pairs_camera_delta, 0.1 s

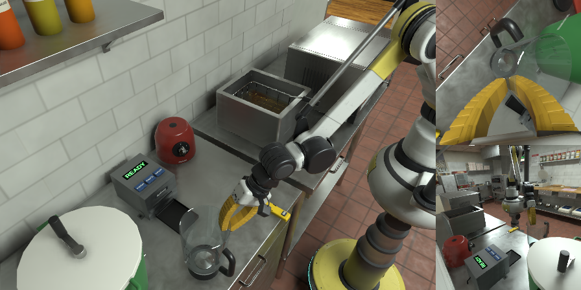R 22 233 887, -47 74 48, -83 -18 -53, 3. Camera 1838, -1 -74 -68

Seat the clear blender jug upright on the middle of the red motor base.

position x=+0 y=-7 z=-5 rotation rx=-0.2 ry=-0.2 rz=+0.3 grip=-3
